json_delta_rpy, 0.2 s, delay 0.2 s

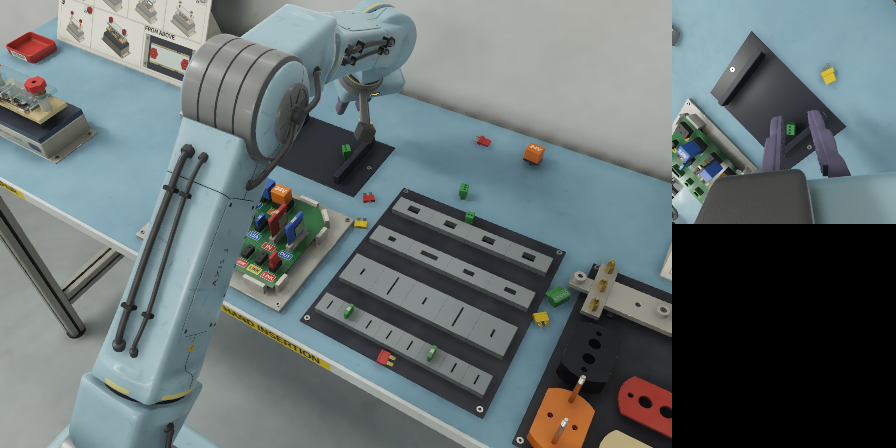R 693 123 89, 17 44 -88, 81 -57 -12, 25. Camera 12 -327 703, 55 39 -74, 53 -84 -5

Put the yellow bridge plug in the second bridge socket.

{"arm": {"position": {"x": 10.4, "y": -4.0, "z": -17.0}, "rotation": {"roll": 0.7, "pitch": -2.1, "yaw": 2.1}}}
